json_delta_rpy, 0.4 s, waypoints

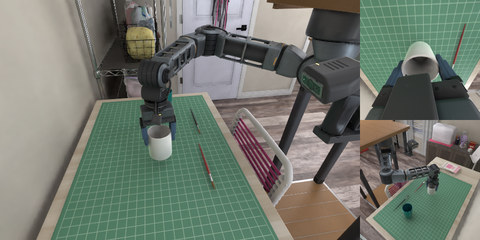R 838 26 120, 0 1 -100, -99 -15 0, 80. Camera 840 531 535, -12 -82 -57, -99 15 -1

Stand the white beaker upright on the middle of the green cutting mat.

{"arm": {"position": {"x": 9.7, "y": -55.7, "z": -35.3}, "rotation": {"roll": -0.3, "pitch": 0.0, "yaw": -7.8}, "grip": 0.73}}
